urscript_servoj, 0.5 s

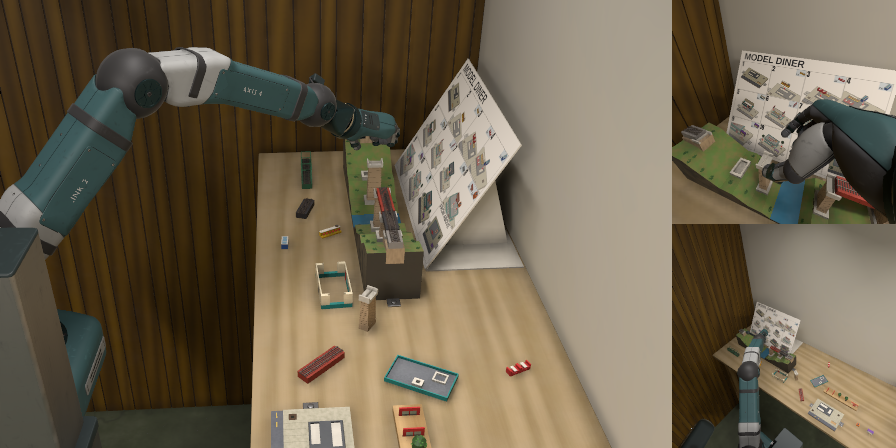R joints 50 38 79 9 49, 572 -554 173, 61 -2 -79, 6 -100 7, 33, tips 15 13 124, 15 80 125, 7 43 72. Torso joints 581. Base. Camera -818 -454 867, 84 -2 -54, -1 -100 1
servoj([0.8718, 0.6674, 1.3726, 0.1626, 0.8471])
rq_move(166)
set_thumb([0.015, 0.013, 0.124])
set_index([0.015, 0.080, 0.125])
set_middle([0.007, 0.043, 0.072])
set_torso([0.581])
set_base([0.000, 0.000, 0.0000])

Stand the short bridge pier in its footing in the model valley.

servoj([0.9392, 0.4898, 1.6029, 0.1555, 0.4391])
rq_move(165)
set_index([0.015, 0.081, 0.125])
set_middle([0.007, 0.044, 0.074])
set_base([0.000, 0.000, -0.0002])
